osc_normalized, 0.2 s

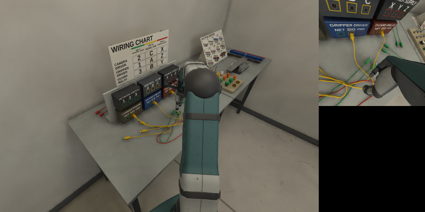R 538 -273 106, -34 35 -87, 65 -59 -49, 16, tips 15 25 124, 15 68 125, 6 43 74. Base. Head -29 41. Camera 14 133 708, 66 -36 -66, -48 -88 0

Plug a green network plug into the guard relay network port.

[0.139, -0.152, -0.008, -0.084, -0.102, 0.035, 0.66, 0.000, 0.000, 0.000, 0.000, 0.000, 0.000, 0.000, 0.000, 0.000, 0.000, 0.000, 0.000, 0.000, 0.000]
